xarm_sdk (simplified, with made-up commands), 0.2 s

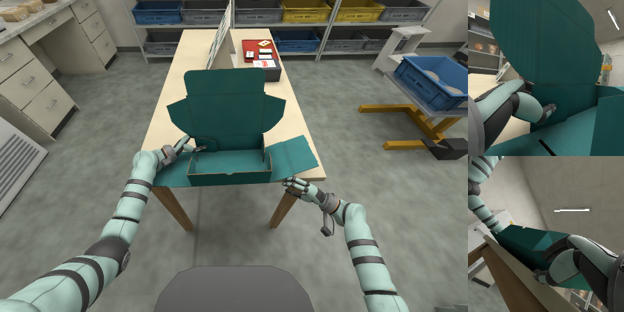R 417 -179 795, 45 78 -43, 21 37 90, 26, tips 14 23 103, 17 61 105, 4 63 104. L 578 108 816, 5 -90 -43, -91 14 -40, 0, tips 20 -38 101, 18 -53 105, 3 -45 102. Base. Head 0 45. Camera 150 0 1334, 59 0 -80, 0 -100 0
right.set_servo_cartesian([416.5, -178.5, 795.3, 115.4, 0.3, 150.3])
right.set_gripper_position(277)
right.move_thumb(13.5, 23.3, 103.4)
right.move_index(17.2, 61.4, 105.0)
right.move_middle(4.2, 62.9, 104.2)
left.set_servo_cartesian([578.2, 108.3, 815.8, -137.2, -54.0, -135.8])
left.set_gripper_position(0)
left.move_thumb(19.9, -37.9, 100.6)
left.move_index(18.0, -52.9, 105.2)
left.move_middle(2.6, -44.9, 102.0)
base.move(0.0, 0.0, 0.0)
head.move(-0.1, 44.8)

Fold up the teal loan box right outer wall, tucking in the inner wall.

right.set_servo_cartesian([422.5, -183.6, 813.4, 118.3, -0.1, 155.1])
right.set_gripper_position(463)
right.move_thumb(12.8, 12.2, 104.3)
right.move_index(17.5, 65.9, 105.3)
right.move_middle(3.2, 67.8, 105.7)
left.set_servo_cartesian([576.4, 107.0, 809.9, -138.1, -54.0, -135.4])
left.move_thumb(14.9, -60.7, 86.7)
left.move_index(16.2, -26.2, 91.9)
left.move_middle(3.8, -37.2, 98.0)
base.move(0.0, -0.2, 0.0)
